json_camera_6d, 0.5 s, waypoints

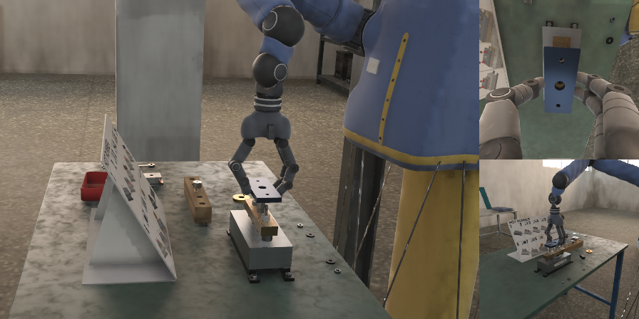R 50 61 1326, -6 96 28, 98 -1 21, 50, tips 0 -35 176, 15 37 178, -15 37 178. Base. Camera 604, 5 -96 -29
{"arm": {"position": [0.050, 0.061, 1.326], "rotation": [-0.204, -0.286, 0.936, 0.977, -0.005, 0.211], "gripper": 0.050, "thumb": [0.000, -0.035, 0.176], "index": [0.015, 0.037, 0.178], "middle": [-0.015, 0.037, 0.178]}, "base": [0.000, 0.000, 0.000]}

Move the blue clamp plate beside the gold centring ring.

{"arm": {"position": [0.045, 0.029, 1.374], "rotation": [-0.204, -0.285, 0.937, 0.977, -0.005, 0.211], "gripper": 0.035, "thumb": [0.000, -0.006, 0.166], "index": [0.015, 0.012, 0.171], "middle": [-0.015, 0.012, 0.171]}, "base": [0.000, 0.000, 0.000]}
